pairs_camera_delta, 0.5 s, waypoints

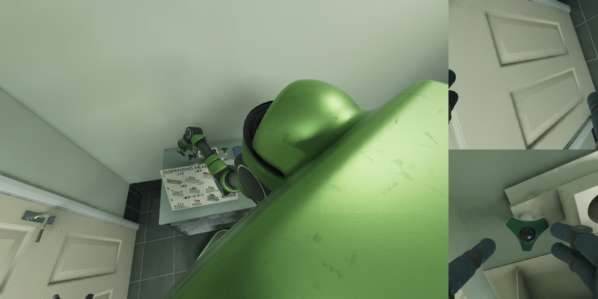R -238 36 1014, 0 57 82, 100 3 -2, 55, tips 0 -37 145, 12 35 147, -12 36 147. L -571 598 570, -65 18 74, 65 63 42, 126, tips 0 75 145, 12 -74 147, -12 -74 147. Base. Head -52 55. Camera 994, 0 -57 -82

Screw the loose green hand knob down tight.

R: position x=+1 y=+2 z=-2 rotation rx=-0.2 ry=-20.3 rz=-29.2 grip=+1 thumb thumb_x=+0 thumb_y=+0 thumb_z=+0 index index_x=+0 index_y=+0 index_z=+0 middle middle_x=+0 middle_y=+1 middle_z=+0 | L: position x=+0 y=+0 z=+0 | base forward=+0 left=+0 turn_left=+0.0 | head pan=+0.1 tilt=+0.0
